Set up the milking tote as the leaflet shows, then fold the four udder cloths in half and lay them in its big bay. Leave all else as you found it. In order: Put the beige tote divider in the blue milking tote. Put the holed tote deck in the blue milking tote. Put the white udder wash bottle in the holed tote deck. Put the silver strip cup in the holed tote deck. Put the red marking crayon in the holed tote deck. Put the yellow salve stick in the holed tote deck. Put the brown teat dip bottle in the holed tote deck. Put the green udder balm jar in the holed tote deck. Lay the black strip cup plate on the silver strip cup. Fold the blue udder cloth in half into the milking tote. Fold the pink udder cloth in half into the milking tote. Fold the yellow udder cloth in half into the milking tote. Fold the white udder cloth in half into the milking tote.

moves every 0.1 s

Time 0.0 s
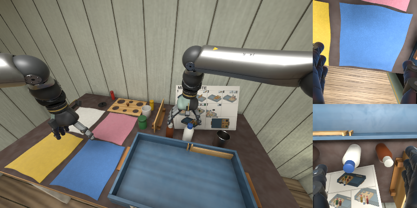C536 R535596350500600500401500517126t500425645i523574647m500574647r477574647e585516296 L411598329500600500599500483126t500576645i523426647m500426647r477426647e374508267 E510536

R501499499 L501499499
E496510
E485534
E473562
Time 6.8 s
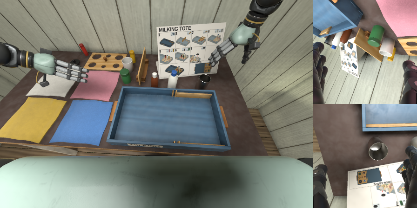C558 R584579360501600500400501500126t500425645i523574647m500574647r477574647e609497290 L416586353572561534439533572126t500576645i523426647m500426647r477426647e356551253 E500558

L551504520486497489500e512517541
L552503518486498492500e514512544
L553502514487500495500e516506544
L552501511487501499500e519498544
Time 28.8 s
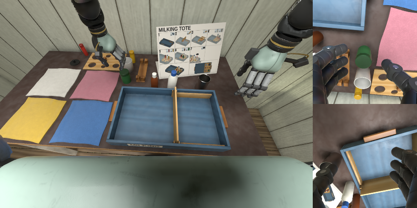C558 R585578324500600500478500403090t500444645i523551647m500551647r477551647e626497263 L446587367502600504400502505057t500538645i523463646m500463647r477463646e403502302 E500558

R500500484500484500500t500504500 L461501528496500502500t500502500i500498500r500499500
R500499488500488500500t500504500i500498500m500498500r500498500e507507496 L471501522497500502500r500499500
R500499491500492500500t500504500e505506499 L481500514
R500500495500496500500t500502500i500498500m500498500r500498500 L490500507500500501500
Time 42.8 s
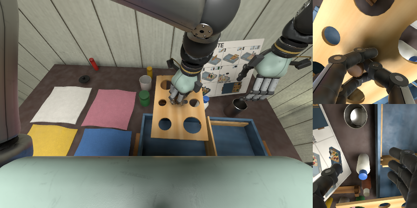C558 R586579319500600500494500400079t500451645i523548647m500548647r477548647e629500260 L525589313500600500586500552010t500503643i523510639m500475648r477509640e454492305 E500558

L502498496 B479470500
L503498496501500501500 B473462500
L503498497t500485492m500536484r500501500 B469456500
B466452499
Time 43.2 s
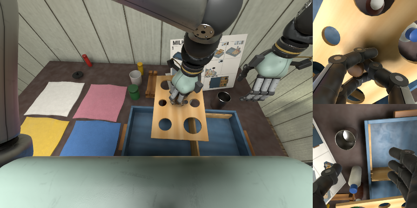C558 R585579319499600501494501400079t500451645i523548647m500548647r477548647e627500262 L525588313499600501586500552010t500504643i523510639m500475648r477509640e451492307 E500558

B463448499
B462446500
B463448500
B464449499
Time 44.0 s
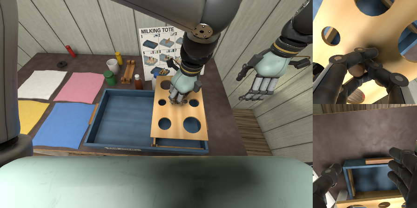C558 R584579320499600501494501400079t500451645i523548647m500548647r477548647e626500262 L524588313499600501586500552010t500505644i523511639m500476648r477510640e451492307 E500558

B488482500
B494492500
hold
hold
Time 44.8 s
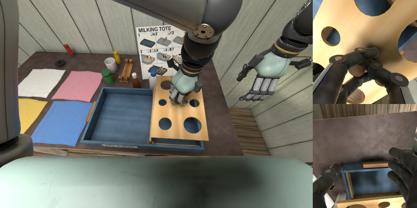C558 R585579319499600501494501400079t500451645i523548647m500548647r477548647e629500260 L525588313499600501586500552010t500505644i523511639m500476648r477510640e453492305 E500558

hold
hold
L500503500499500501500
L502507500499500502500
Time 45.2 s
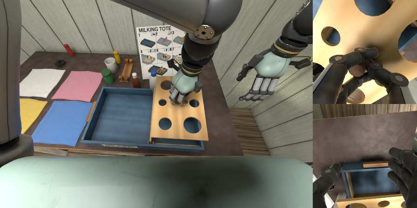C558 R585579320500600501494501400079t500451645i523548647m500548647r477548647e629500260 L525590313498600500586502552010t500505644i523511639m500476648r477510640e455493305 E500558

L503514500498499503500m500536482r500501499
L503519502497498504500
R499499499 L503521502497499505500
L503521502498499504500
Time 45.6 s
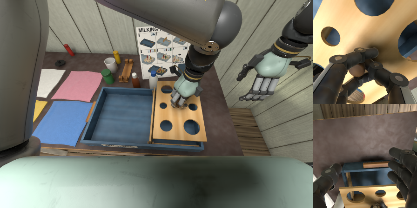C558 R585579319500600501494501400079t500451645i523548647m500548647r477548647e629500260 L527598314492600496584509553010t500505644i523511639m500476648r477511639e462497307 E500558

L502519501499499502500
L499518500
L499516499
L499516498
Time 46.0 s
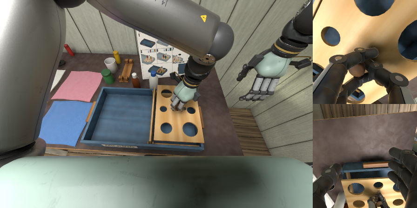C558 R585579319500600501494501400079t500451645i523548647m500548647r477548647e629500260 L527606315491599495584511553010t500505644i523511639m500476648r477511639e465502309 E500558

L499512499
L499507498
L499502498
hold
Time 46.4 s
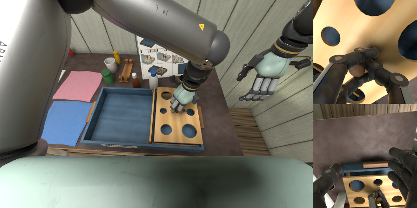C558 R585579319500600501494501400079t500451645i523548647m500548647r477548647e629500260 L527610314491599495584511553010t500505644i523511639m500476648r477511639e466505310 E500558

hold
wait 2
L499502499
L499505499
L498508499
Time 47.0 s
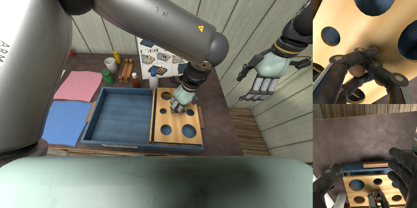C558 R585579319500600501494501400079t500451645i523548647m500548647r477548647e629500260 L527611314491599495584510553010t500505644i523511639m500476648r477511639e466506311 E500558

L498511499
L499511498
L500508499
L499506499
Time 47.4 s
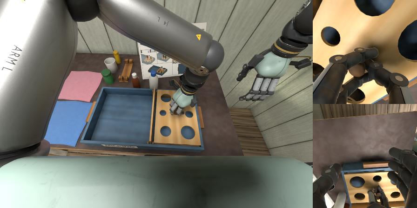C558 R585579319500600501494501400079t500451645i523548647m500548647r477548647e629500260 L527616314491599495584511553010t500505644i523511639m500477648r477511639e467509312 E500558

L499505499
L499505499
L499506499
L499506499
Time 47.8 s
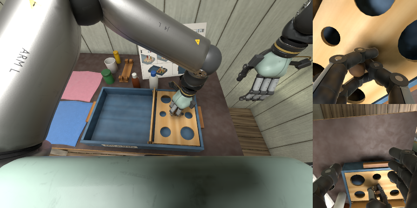C558 R585579319500600501494501400079t500451645i523548647m500548647r477548647e629500260 L527619314491599495584511553010t500505644i523511639m500477648r477511639e468510313 E500558

L499506499
L499504499
L499502499
hold
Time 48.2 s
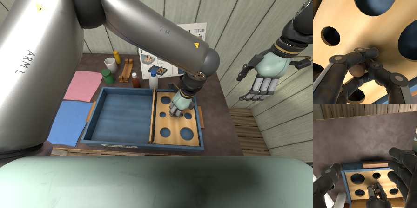C558 R585579320500600501494501400079t500451645i523548647m500548647r477548647e629500260 L527621315491599495584510553010t500505644i523511639m500476648r477511639e468512313 E500558

hold
L499502499
hold
L499503499
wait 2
Lt500491496m500520493
Lt500500501m500501500
Lt500501500i500499500m500499500r500499500
hold
Lt500502500i500498500r500498500
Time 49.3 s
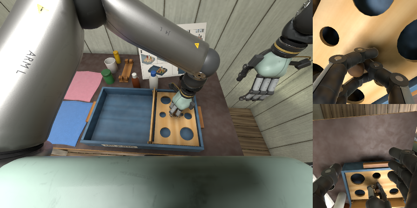C558 R585579320500600501494501400079t500451645i523548647m500548647r477548647e629500260 L527621315491599495584510553013t500504643i523510639m500473648r477510639e468512313 E500558

Lt500503501m500501500r500498501
Lt500505501i500496500m500499499r500496500
Lt500512502i500488504m500497499r500488504
Lt500515503i500482506r500482506
Lt500516503i500482506m500499499r500482506
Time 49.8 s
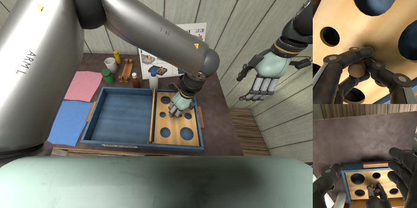C558 R585579320500600501494501400079t500451645i523548647m500548647r477548647e629500260 L527621314491599495584511553019t500508642i523500642m500471647r477500642e468512313 E500558

Lt500516503i500487504m500502499r500487504
Lt500516504i500492502m500503500r500492502
Lt500520504i500491502m500498500r500491502
Lt500521504i500493501m500498500r500493501
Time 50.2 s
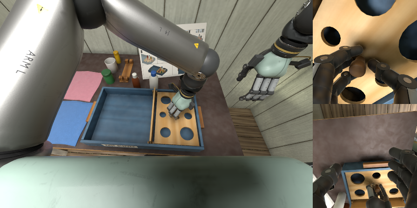C558 R585579320500600501494501400079t500451645i523548647m500548647r477548647e629500260 L527621315491599495584510553024t500515642i523487646m500472647r477486646e468512313 E500558

L499502499t500523504i500492501m500495500r500492501
Lt500525503i500492500m500495500r500493500
L499503499t500523503m500495500r500494500
L499503499t500525502i500493500m500493500r500493500
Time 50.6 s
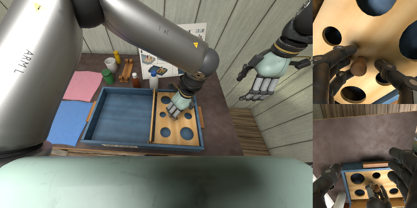C558 R585579320500600501494501400079t500451645i523548647m500548647r477548647e629500260 L527620314491599495584510553042t500527644i523477647m500467647r477478647e468511314 E500558

L499503499t500523501i500494500r500494500
L499503499t500524500i500492500m500493500r500492500
L499503499t500521500m500494500
L499503499t500520500i500493500m500493500r500493500
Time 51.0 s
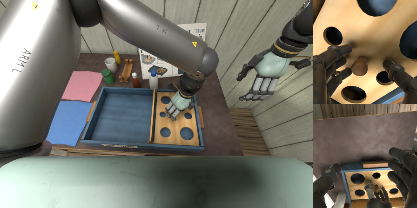C558 R585579320500600501494501400079t500451645i523548647m500548647r477548647e629500260 L526620314492600496584509554064t500542644i523470647m500460647r477470647e467511314 E500558

Lt500515500m500496500
Lt500511501m500499500
Lt500506501m500501500
Lt500502501m500502500
Lt500499501m500503500
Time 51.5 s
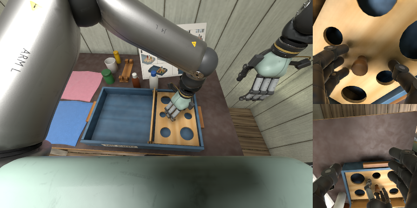C558 R585579320500600501494501400079t500451645i523548647m500548647r477548647e629500260 L526620314492600496584509554074t500549644i523465647m500457647r477465647e467511314 E500558

Lt500497501m500503500
Lt500495501m500503500
Lt500493501m500503500
Lt500492501m500503500
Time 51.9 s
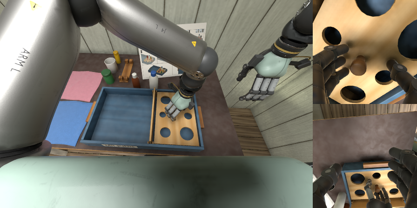C558 R585579320500600501494501400079t500451645i523548647m500548647r477548647e629500260 L527620314492600496584508554068t500546645i523465647m500460647r477465647e466511314 E500558

Lt500491501m500504500
Lt500489501
Lt500488500m500503500
Lt500488500
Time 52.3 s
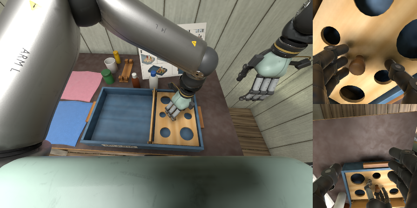C558 R585579320500600501494501400079t500451645i523548647m500548647r477548647e629500260 L527620315493600496584508554061t500542646i523465647m500464647r477465647e466511313 E500558

Lt500488500
hold
R497499501 L496499497t500491499
R494499504 L496490497
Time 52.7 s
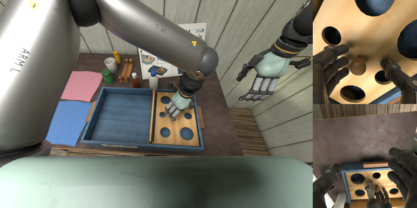C558 R585579320500600501494501400079t500451645i523548647m500548647r477548647e628500260 L526619314492600496584509554052t500534646i523465647m500465647r477465647e466511313 E500558

R490499507 L497475498t500497499
R487499510 L496460500t500504500e494475488
R485499512 L491460500500496501500t500506500
R484500513 L484470501501490500500
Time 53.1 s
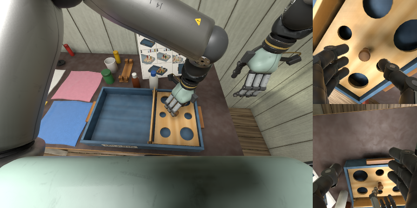C558 R580579324500600500494500400079t500451645i523548647m500548647r477548647e624496265 L524605314491599495583510555051t500533645i523465647m500465647r477465647e463502310 E500558

R484501515 L478479502501486499500
R483501516 L474484503501484499500
R483501515 L472487503501483499500
R484500514 L471487504502483499500
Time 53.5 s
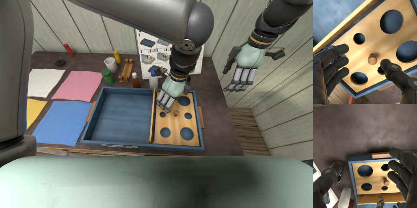C558 R573579331500600500494500400079t500451645i523548647m500548647r477548647e619494273 L515598316494600495568508573053t500536645i523465647m500465647r477465647e449499310 E500558

R484500513 L471488503502483499500
R483500512e485494515 L472488503502483500500
R483500512e484494515 L472488503502483500500
R482500512e484496515 L471488503502482499500
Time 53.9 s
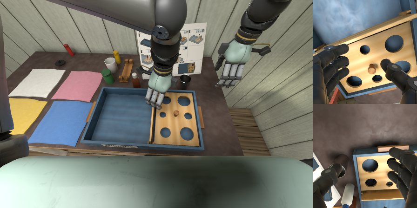C558 R567580337500600500494500400079t500451645i523548647m500548647r477548647e612492279 L503593318496600497547504588054t500536645i523465647m500465647r477465647e435497309 E500558

R481501511 L470490503501483499500
R481500511 L470491502501483499500
R481500511 L470491502501483499500e471495489
R481500510 L471492502501483500500e475488484
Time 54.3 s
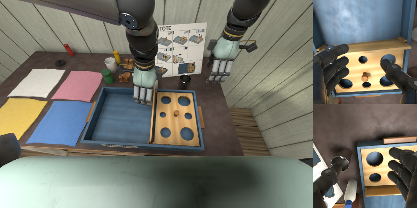C558 R559580343500600500494500400079t500451645i523548647m500548647r477548647e606491285 L490589319498600498522502597054t500536645i523465647m500465647r477465647e421496306 E500558

R482500509 L473493502501483500500e478491485
R482500509 L475494502501483500500e479498489
R481501510 L475495503501483501500
R481502509 L475495502500483501500e482499490
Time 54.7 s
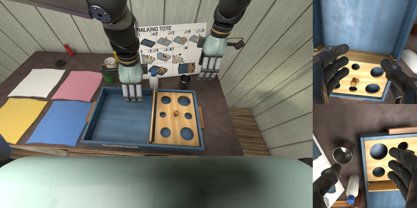C558 R551581348500600500494500400079t500451645i523548647m500548647r477548647e599490291 L479586321498600499496500600054t500536645i523465647m500465647r477465647e411494300 E500558

R481502509 L476495502500483500500e484494486
R481501508 L476496503500483500500e484495486
R481501508 L476497503500483500500t500501500
R481502508 L476498504501483501500
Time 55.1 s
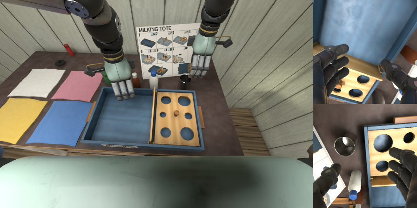C558 R543582352500600501494501400079t500451645i523548647m500548647r477548647e592491296 L469585323499600499470501596054t500536645i523465647m500465647r477465647e403493294 E500558

R481502507 L476498504501483501500
R481502507 L476497503500483500500e485501490
R480502507 L476497502500483500500e487496486
R480503507 L477497502501483501500e489496487
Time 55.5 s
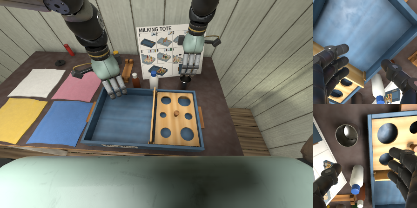C558 R535583355500600500494500400079t500451645i523548647m500548647r477548647e585492300 L458585324499600499447500585054t500537645i523465647m500465647r477465647e396493289 E500558

R480502507 L477497502501482501500e488501489
R480501507 L476497503500483500500e486505491
R481502507 L476498503500483500500i500499500r500499500e486506492
R482502508 L476497503500483501500
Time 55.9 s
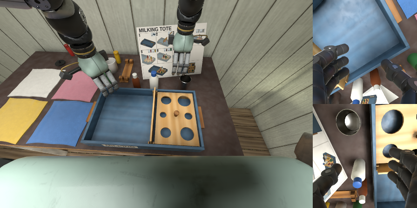C558 R526584359500600500494500400079t500451645i523548647m500548647r477548647e576493304 L448584326499600499427500568054t500537645i523465647m500465647r477465647e389495284 E500558

R482501508 L476497503501483501500
R482501508 L477497502501483501500
R481501507500499500500 L477497502500483500500e491503490
R481502507 L476497502500482500500e494497487
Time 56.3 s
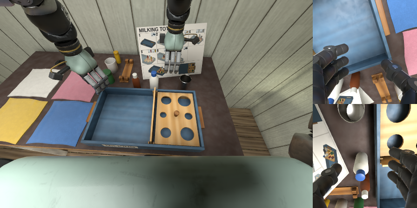C558 R517585363500600500495500400079t500451645i523548647m500548647r477548647e568495307 L437583328499600499412499547054t500537645i523465647m500465647r477465647e384497280 E500558

R481502507 L477496502501482501500e494498488
R481502507 L477496502501483501500e493502492
R481502507 L476497502500483501500t500501500m500499500e492505493
R482502507 L476497502500483501500
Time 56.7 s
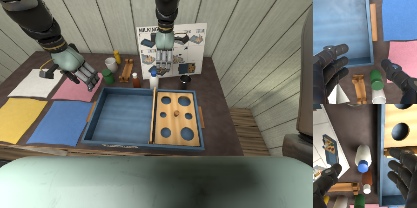C558 R509586367500600500495500400079t500451645i523548647m500548647r477548647e558497309 L426582330498600499402499522054t500537645i523465647m500465647r477465647e380498274 E500558

R485501506 L481497502500486500500
R489500504 L487497501500490500500
R495500501 L494498499500494501500
hold
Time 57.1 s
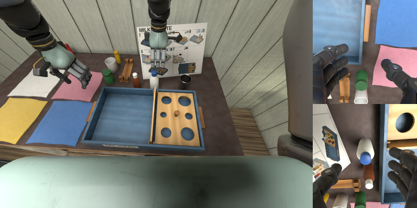C558 R504587369500600500495500400079t500451645i523548647m500548647r477548647e552499310 L420581330499600499400499506055t500537645i523465647m500464647r477465647e378500272 E500558

hold
L501499499
hold
hold
